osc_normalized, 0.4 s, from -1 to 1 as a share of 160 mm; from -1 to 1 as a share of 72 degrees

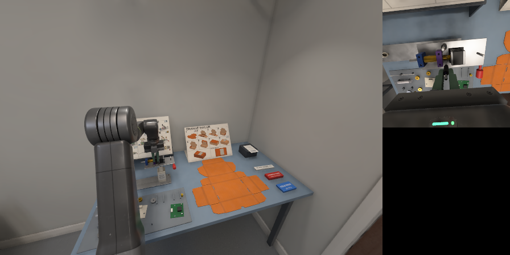R 545 -296 208, 0 0 -100, -41 -91 0, 12. Camera -96 -60 707, 71 -58 -40, -63 -78 0

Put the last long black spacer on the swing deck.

[-0.002, 0.001, -0.075, 0.000, 0.000, 0.000, 1.00]
